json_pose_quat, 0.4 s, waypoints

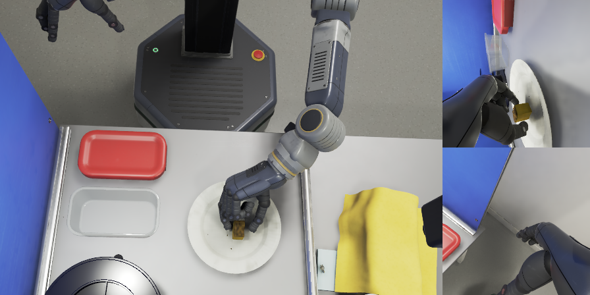R 352 -241 190, 7 9 -99, 13 -99 -8, 96, tips 15 -12 123, 21 106 124, 4 106 125, -13 107 122, -28 104 102. L 655 52 26, 74 -5 -67, 6 100 0, 19, tips 15 -24 124, 15 -71 125, 6 -43 73, -10 -40 65, -21 -39 59. Camera 848 -49 877, -38 7 -92, -1 100 8
{"right": {"position": [0.352, -0.241, 0.190], "rotation": [0.043, -0.996, -0.066, -0.037], "gripper": 0.096, "thumb": [0.015, -0.012, 0.123], "index": [0.021, 0.106, 0.124], "middle": [0.004, 0.106, 0.125], "ring": [-0.013, 0.107, 0.122], "little": [-0.028, 0.104, 0.102]}, "left": {"position": [0.655, 0.052, 0.026], "rotation": [0.406, 0.028, 0.913, -0.013], "gripper": 0.019, "thumb": [0.015, -0.024, 0.124], "index": [0.015, -0.071, 0.125], "middle": [0.006, -0.043, 0.073], "ring": [-0.010, -0.040, 0.065], "little": [-0.021, -0.039, 0.059]}}

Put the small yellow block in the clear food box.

{"right": {"position": [0.352, -0.241, 0.189]}, "left": {"position": [0.657, 0.052, 0.023], "rotation": [0.407, 0.028, 0.913, -0.013], "gripper": 0.015, "thumb": [0.015, -0.027, 0.124], "index": [0.015, -0.068, 0.125], "middle": [0.006, -0.043, 0.074], "little": [-0.021, -0.039, 0.058]}}
